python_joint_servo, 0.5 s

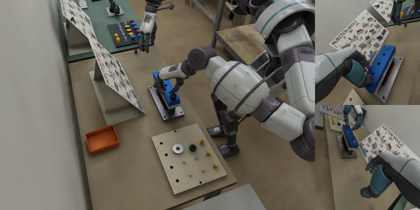R joints 106 61 -77 126 80 -59 11, 611 -124 140, 1 0 -100, 58 81 1, 67, tips 21 14 153, 33 102 155, 9 102 154. L joints 82 74 -50 135 66 -69 36, 576 248 149, 1 -1 -100, -91 41 -1, 22, tips 26 -42 151, 34 -84 155, 9 -84 154. Torso joints 427. Base. Camera 755 941 885, -12 -64 -76, -98 18 0
right.servo_j([1.856, 1.056, -1.346, 2.192, 1.389, -1.025, 0.197])
right.gripper.move(0.067)
right.move_thumb(0.021, 0.014, 0.153)
right.move_index(0.033, 0.102, 0.155)
right.move_middle(0.009, 0.102, 0.154)
left.servo_j([1.428, 1.297, -0.869, 2.364, 1.154, -1.198, 0.620])
left.gripper.move(0.022)
left.move_thumb(0.026, -0.042, 0.151)
left.move_index(0.034, -0.084, 0.155)
left.move_middle(0.009, -0.084, 0.154)
torso.move(0.427)
base.move(0.000, 0.000, 0.000)

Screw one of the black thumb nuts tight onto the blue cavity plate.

right.servo_j([1.856, 1.057, -1.346, 2.192, 1.389, -1.025, 0.196])
right.move_index(0.033, 0.101, 0.155)
left.servo_j([1.412, 1.342, -0.860, 2.358, 1.170, -1.167, 0.604])
left.gripper.move(0.037)
left.move_thumb(0.018, -0.026, 0.153)
left.move_index(0.034, -0.083, 0.154)
base.move(0.000, 0.000, 0.001)
